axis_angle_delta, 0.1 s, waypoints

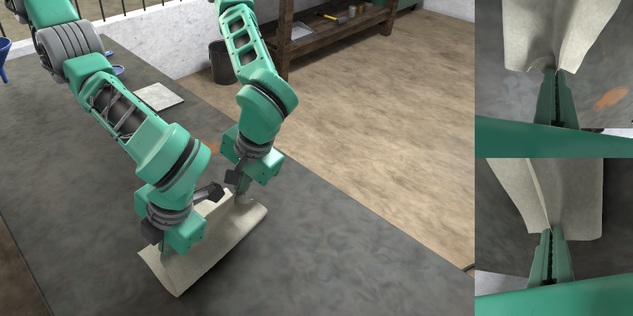R 530 -283 41, -23 -4 -97, 96 15 -23, 2. L 497 -88 40, -23 -4 -97, -96 -16 24, 1. Camera 942 -463 606, -59 49 -64, 65 76 -1

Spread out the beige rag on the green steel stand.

right position: -3.0 -0.5 -2.6; rotation: -0.24 0.97 0.09 1.0; gripper: 0.0
left position: -2.8 -0.4 -2.5; rotation: -0.17 0.98 0.07 1.1; gripper: 0.0
